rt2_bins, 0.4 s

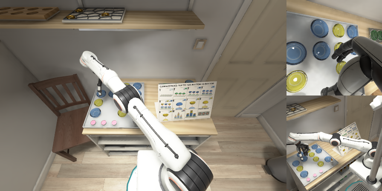R 630 445 133, -43 9 -90, 65 -67 -38, 97, tips 21 7 177, 33 125 178, 9 125 178, -14 57 93, -30 56 85. Base. Head 0 50. Camera 19 159 828, 64 0 -77, 0 -100 0

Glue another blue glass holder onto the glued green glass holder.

0 158 119 121 112 80 108 73 128 128 128 128 128 128 128 128 128 128 128 128 128 128 128 128 128 128 128 128
